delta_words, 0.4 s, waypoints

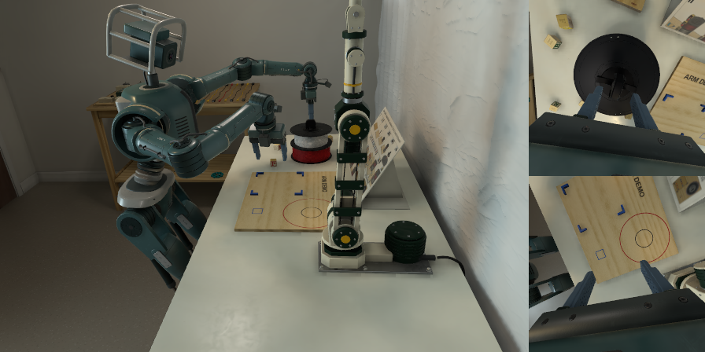R -10 522 1229, 9 94 32, 96 0 -27, 80. L 182 576 1820, 1 100 0, -4 0 -100, 50. Base. Camera 786, -3 44 90, 100 6 0

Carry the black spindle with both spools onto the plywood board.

R right 0 L down 35 away 1 ccw 1 B500500500
